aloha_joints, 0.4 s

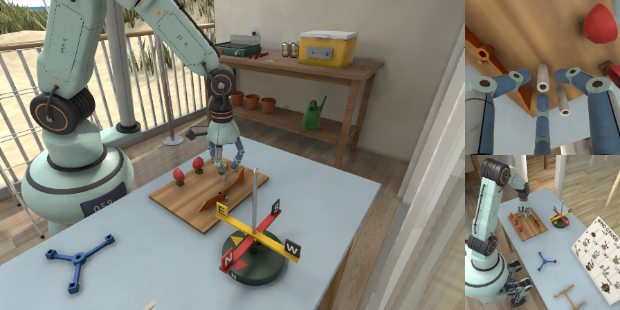R joints -35 16 116 -10 39 -71, 328 244 823, 0 0 -100, -41 91 0, 37, tips 0 -26 147, 23 13 147, -23 13 146. Torso joints 155. Base. Camera 758 -238 1240, -55 66 -51, 78 63 -2
[-0.617, 0.284, 2.026, -0.182, 0.680, -1.242, 0.26, 0.000, -0.026, 0.147, 0.023, 0.013, 0.147, -0.023, 0.013, 0.146, 0.155, 0.000, 0.000, 0.000]

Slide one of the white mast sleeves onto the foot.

[-0.616, 0.290, 2.030, -0.185, 0.668, -1.239, 0.20, 0.000, -0.021, 0.147, 0.019, 0.010, 0.147, -0.019, 0.012, 0.146, 0.155, 0.000, 0.000, 0.000]
